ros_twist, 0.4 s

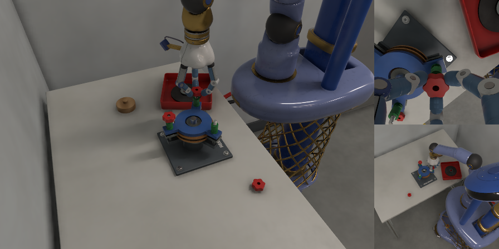R 424 148 155, 0 0 -100, -97 -24 0, 26, tips 0 -21 146, 17 10 145, -19 11 145. Camera 673 758 647, -25 -68 -69, -94 35 -1

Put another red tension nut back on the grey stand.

twist: {linear: {x: 0.001, y: 0.000, z: -0.009}, angular: {x: 0.00, y: 0.00, z: 0.00}}
gripper: {position: 0.011}
thumb: {thumb_x: 0.000, thumb_y: 0.000, thumb_z: 0.000}
index: {index_x: 0.000, index_y: 0.000, index_z: 0.000}
middle: {middle_x: 0.000, middle_y: 0.000, middle_z: 0.000}
